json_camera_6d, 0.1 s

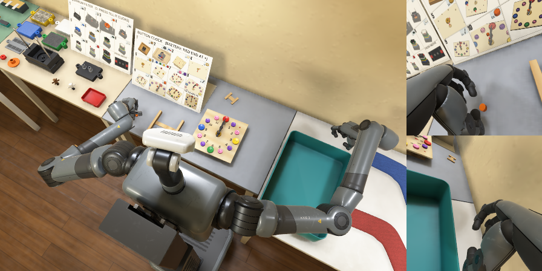R 582 21 1237, 4 46 89, -42 -80 43, 18, tips 17 22 108, 26 70 109, 6 44 75, -13 40 66. L -347 -114 1473, 4 45 89, 4 89 -45, 12, tips 17 -27 108, 26 -66 109, 6 -44 75, -13 -40 67. Base. Camera 1283, -4 -45 -89
{"right": {"position": [0.582, 0.021, 1.237], "rotation": [-0.908, 0.387, -0.161, -0.418, -0.801, 0.430], "gripper": 0.018, "thumb": [0.017, 0.022, 0.108], "index": [0.026, 0.070, 0.109], "middle": [0.006, 0.044, 0.075], "ring": [-0.013, 0.040, 0.066]}, "left": {"position": [-0.347, -0.114, 1.473], "rotation": [0.998, -0.053, -0.022, 0.038, 0.891, -0.453], "gripper": 0.012, "thumb": [0.017, -0.027, 0.108], "index": [0.026, -0.066, 0.109], "middle": [0.006, -0.044, 0.075], "ring": [-0.013, -0.040, 0.067]}, "base": [0.000, 0.000, 0.000]}

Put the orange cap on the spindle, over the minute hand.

{"right": {"position": [0.582, 0.021, 1.237], "rotation": [-0.908, 0.387, -0.162, -0.418, -0.801, 0.430], "gripper": 0.019, "thumb": [0.017, 0.022, 0.108], "index": [0.026, 0.070, 0.109], "middle": [0.006, 0.044, 0.075], "ring": [-0.013, 0.040, 0.066]}, "left": {"position": [-0.350, -0.113, 1.477], "rotation": [0.997, -0.070, -0.012, 0.057, 0.892, -0.449], "gripper": 0.012, "thumb": [0.017, -0.027, 0.107], "index": [0.025, -0.066, 0.109], "middle": [0.006, -0.043, 0.074], "ring": [-0.013, -0.040, 0.066]}, "base": [0.000, 0.000, 0.000]}
